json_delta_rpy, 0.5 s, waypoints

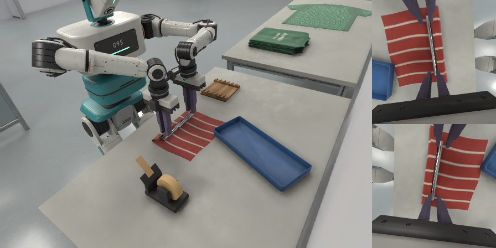R 482 -81 47, 0 0 -100, 99 12 0, 16. L 464 84 47, 0 0 -100, -99 -12 0, 16. Base. Camera 1065 -519 659, -57 53 -63, 73 68 -8

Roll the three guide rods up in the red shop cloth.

{"right": {"position": {"x": -0.1, "y": -0.7, "z": 3.4}, "rotation": {"roll": 0.0, "pitch": -0.1, "yaw": -0.1}}, "left": {"position": {"x": -0.8, "y": 0.5, "z": 3.7}, "rotation": {"roll": 0.0, "pitch": -0.1, "yaw": 0.0}}, "base": {"forward": 0.3, "left": -0.1, "turn_left": 0.0}}
